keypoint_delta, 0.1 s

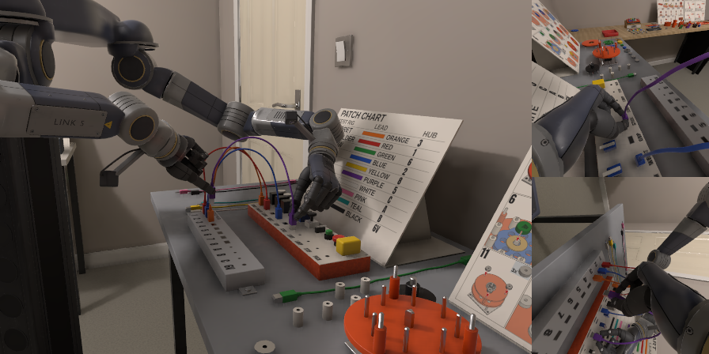R -118 200 789, 69 67 26, -36 0 93, 2, tips 16 34 125, 16 57 126, 7 45 63, -10 43 56, -22 42 51. L 61 252 780, -53 82 -23, -35 4 93, 1, tips 16 -36 124, 16 -59 125, 7 -45 62, -10 -43 56, -22 -42 51. Base. Camera 316, 0 22 98, 100 0 0

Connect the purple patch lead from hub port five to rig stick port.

R500500500499500504502500496t501514495i502485495m500499501r500499500l501499501 L497504500504502497500502505t504469485i506531484m500500501r500500500l500500501 B500500500
